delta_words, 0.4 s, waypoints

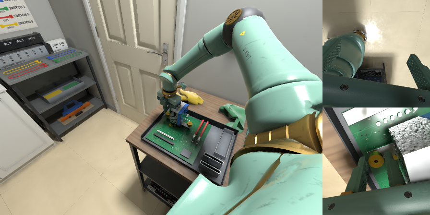R 37 501 501, 0 100 0, 75 0 -67, 28. L -487 348 -322, 0 100 0, -69 -1 73, 110. Base. Head -43 43. Camera 566, 0 68 73, 100 0 0

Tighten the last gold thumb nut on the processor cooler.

R right 0 ccw 51 L right 0 B500500500
